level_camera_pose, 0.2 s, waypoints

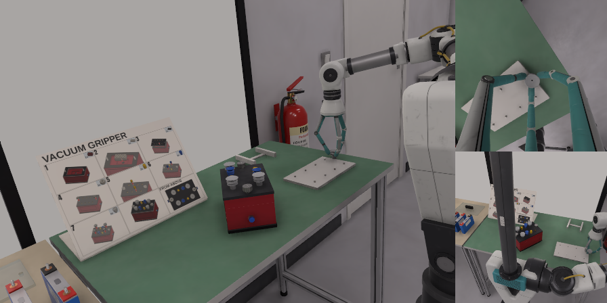R 338 481 1244, 0 100 0, 90 0 -44, 26, tips 0 -18 199, 19 11 199, -16 10 200. Base. Camera 517, -4 33 94, 99 13 0
R585620561500600500590500456026t500500500i500500500m500500500 B500500500

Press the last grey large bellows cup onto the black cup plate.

R585620561499600502590501456011t500510497i486492495m513491495 B500499500
